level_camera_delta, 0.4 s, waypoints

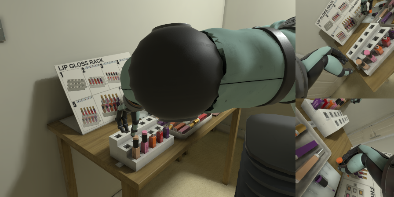R -6 386 904, -23 96 15, -70 -5 -71, 13, tips 13 27 104, 17 52 105, 3 52 105. L -57 324 562, 0 100 0, 66 0 -75, 24, tips 13 -21 105, 18 -57 105, 4 -58 106. Base. Camera 466, 0 37 93, 100 0 0

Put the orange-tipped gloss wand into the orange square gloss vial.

R507449459466517486487t501511497i500492497m500498499 L500500500500500500499t500500500i500500500m500500500
